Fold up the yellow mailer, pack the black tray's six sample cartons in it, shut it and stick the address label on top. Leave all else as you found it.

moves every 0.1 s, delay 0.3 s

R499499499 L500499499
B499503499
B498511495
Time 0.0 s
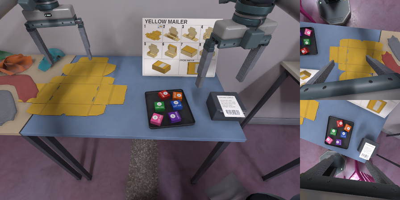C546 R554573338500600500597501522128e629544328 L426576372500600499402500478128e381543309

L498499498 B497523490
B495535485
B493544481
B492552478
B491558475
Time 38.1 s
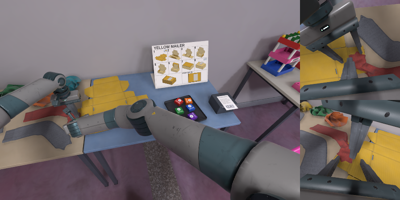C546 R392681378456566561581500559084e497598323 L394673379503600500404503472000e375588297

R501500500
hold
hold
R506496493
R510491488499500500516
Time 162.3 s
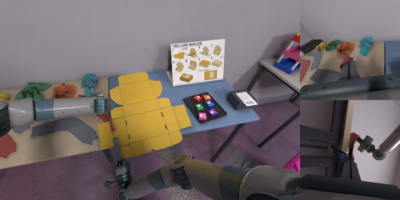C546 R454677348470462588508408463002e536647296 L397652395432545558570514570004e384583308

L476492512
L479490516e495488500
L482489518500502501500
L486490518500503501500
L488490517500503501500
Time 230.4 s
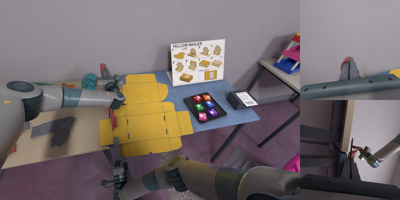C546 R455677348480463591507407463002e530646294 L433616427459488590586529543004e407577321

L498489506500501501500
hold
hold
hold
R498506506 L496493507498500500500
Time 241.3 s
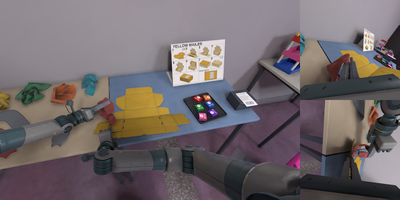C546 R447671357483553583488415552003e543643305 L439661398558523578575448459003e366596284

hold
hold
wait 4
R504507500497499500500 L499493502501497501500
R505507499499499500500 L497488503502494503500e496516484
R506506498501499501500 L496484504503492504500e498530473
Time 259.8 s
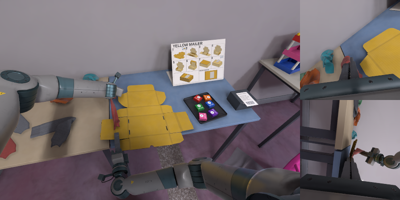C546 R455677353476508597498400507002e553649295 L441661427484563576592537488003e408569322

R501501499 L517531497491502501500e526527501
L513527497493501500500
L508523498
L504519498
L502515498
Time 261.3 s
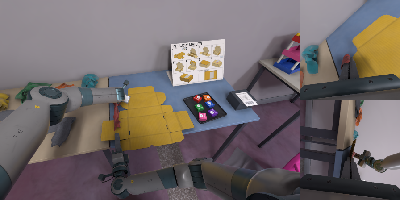C546 R455678354476510597497400510022e552649296 L448681428486573567591536481003e422584323

hold
hold
hold
hold
L499512498
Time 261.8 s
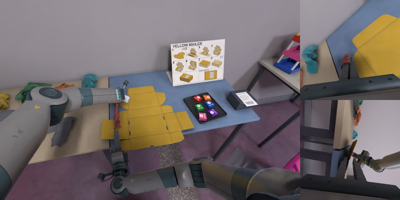C546 R455676354476510597497400509022e553649296 L448681428486573567591536481003e422584323

L499514498
hold
hold
hold
hold
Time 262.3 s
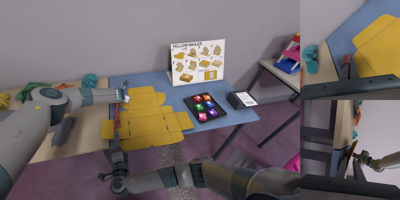C546 R455676354476509597497400509022e553649297 L448682428486573567591536481003e422585323

R501500496500499500500
R501500494500498500500
R502500492500497500500
R501500489499496500500
R500500487499495500500
R499501484499495500500 L499514498
R499501482499494501500
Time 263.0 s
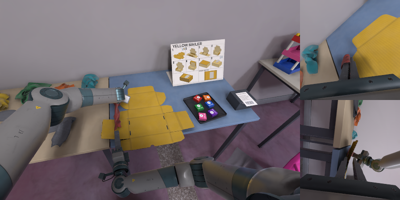C546 R456676354475509596497400508023e555649297 L448682428485573567591536481003e422585323

R499501479499493501500 L499514498
R499499500500500500500 L500499500500500500500
hold
hold
hold
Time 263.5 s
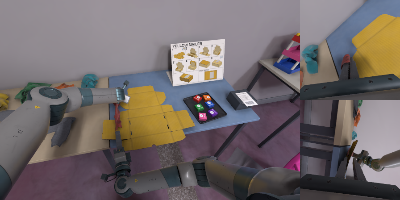C546 R457676353473508596497400507023e556649296 L448682427485573567591536481003e421584322

L499501499
hold
R500500499500500500500
hold
L499504499
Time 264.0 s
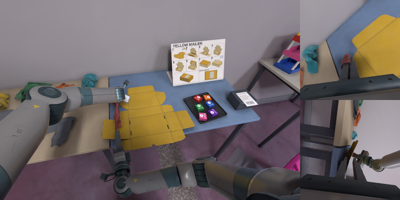C546 R457676353474509596496400508022e556649296 L448681427485573567591536481003e421584322

R500499499 L498512499499500500500
L497517498
L497517498
L497517498
hold
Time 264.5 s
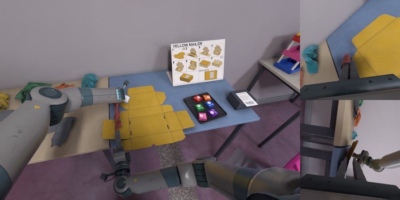C546 R456676354474509596496400508023e556649297 L448682428485573567591536481003e422585323

hold
hold
R498501497500496500500
R496501494500492500500
R494501491500488500500
R490500488499484501500
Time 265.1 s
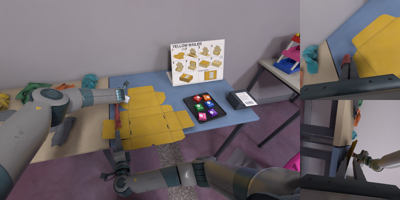C546 R456676355474508596496400508022e556649298 L448682429485572568591536481003e422586323

R488500485499481501500e525490517
R488500483499480501500
R487500482499479501500
R487500482499480501500
hold
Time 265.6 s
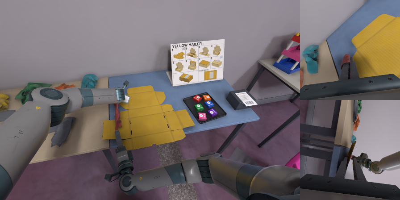C546 R455676354461508592495400507023e562647301 L448682428485572567591536482003e422585323

R491500483499487500500
hold
hold
hold
hold
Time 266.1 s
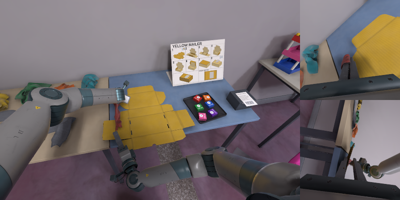C546 R453676352451508587494400505023e566644304 L448682428485572567591536481003e422585323

hold
hold
R496501486
hold
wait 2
R500501486498502500500 L497517498
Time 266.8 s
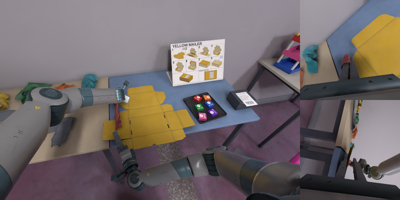C546 R453675352449508586494400505023e567644305 L448682428485572567591536481003e421585322

R503501486498509501500
R509502487499516500500
R515502488499522499500e473517471
R518502488498525499500
R519502488498526499500
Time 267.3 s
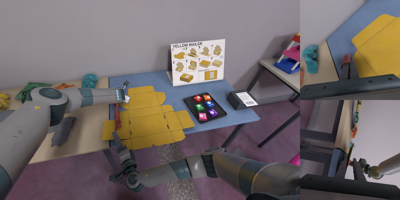C546 R453675352454507588496400506023e564646302 L449682428486573567591536481003e422585322

R518503487498526499500
R517503486498524499500
R511503485498514498500
R504503483498503498500
R498503482498494498500 L495517501499500500500
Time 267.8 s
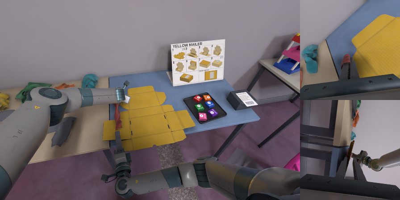C546 R458675353476507597498400506023e555650295 L449682427486573567591536481003e422585323

R491502480498487499500e518497508
R485501477498480500500e525492515
R481501475498475500500
R481501473497472500500
R482501472497472500500
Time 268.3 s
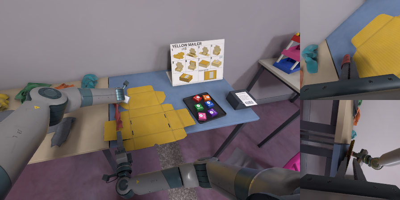C546 R458675353472507596496400506023e557649296 L448682427485573567591536481003e421585323

R485502473497477500500
hold
L496517502
hold
hold
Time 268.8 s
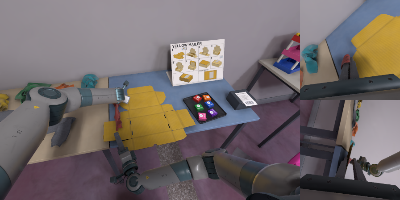C546 R455675351453507588494400505023e566645303 L448682427485573566591536481003e421584322

hold
hold
hold
hold
hold
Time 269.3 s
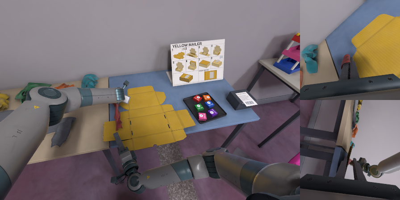C546 R454675351451507587494400505023e567645304 L448682427486573566591536480003e421584323

hold
hold
R493501483498493501500
R495501488498498501500
R497501493498502500500
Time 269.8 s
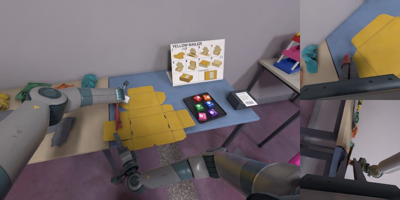C546 R454675351451507587494400505023e567645304 L448682427485573566591536480003e421584323

R500502498498505500500
R502502501498505500500
R503502503498505500500e493502498
R504501503499505499500
R504501504
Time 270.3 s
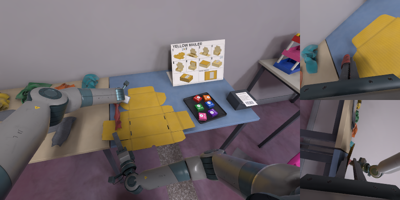C546 R453675352453507588496400506022e564646303 L449682428486573567591535480003e422585323

hold
hold
L496509501
L496501501
L497491501
L498480499
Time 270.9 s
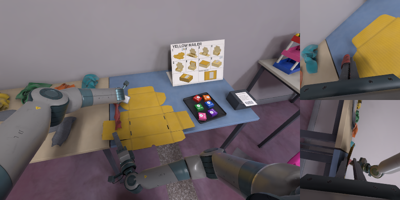C546 R453675352453508588496400507022e564645304 L448682428486573567592535480003e422585324

L500471496
L504465493500501500500
L509466484498505500500
L514470475496509500500
L522472461494515500500e474464499
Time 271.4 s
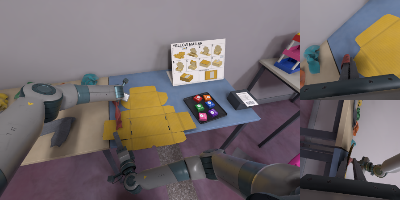C547 R454676351456509590495400508022e564646301 L449675426486574566591535480003e417577322

L528471450492519500500
L532469442491522500500
L535471438490523500500
L538481437490523501500
L540495437491523501500
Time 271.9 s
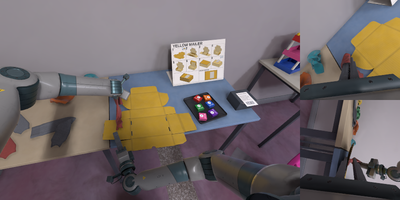C546 R454676351457509590495400507022e564646301 L456663415496577564587534465003e407565322

L542509439492522502500
L542518441492522502500
L543524442493521503500
L541526443493520503500
L537525449494517502500
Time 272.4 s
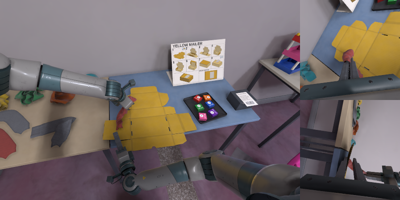C546 R454676351457509590495400507022e564646301 L474657386516585550567528431003e402552321

L529523458495514502500
L519523471497510501500
L511524482498506500500
L505525491
L501525495
